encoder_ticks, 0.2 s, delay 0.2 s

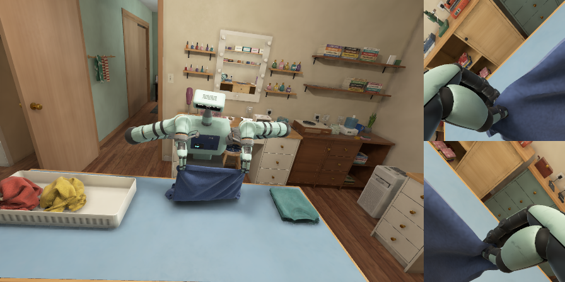R joints 103 59 -47 107 113 -124 108, 564 -127 1041, 1 0 -100, 100 3 1, 0, tips 14 38 102, 19 48 105, 7 47 105. L joints 125 72 -80 110 112 -96 98, 561 156 1041, 0 0 -100, -100 -2 0, 0, tips 15 -38 103, 18 -50 105, 4 -47 104. Torso joints 129. Base. Camera 1306 -98 1514, -91 11 -41, 7 99 11
3218,2715,1512,3269,3339,632,3272,0,14,38,102,19,48,105,7,47,105,3475,2871,1140,3301,3327,951,3160,0,15,-38,103,18,-50,105,4,-47,104,129,0,0,2048

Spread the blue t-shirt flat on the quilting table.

3363,2784,1469,3318,3514,577,3380,0,18,70,81,16,24,92,4,35,98,3585,2908,1154,3336,3465,860,3197,0,18,-70,80,16,-23,91,4,-36,98,130,0,0,2048
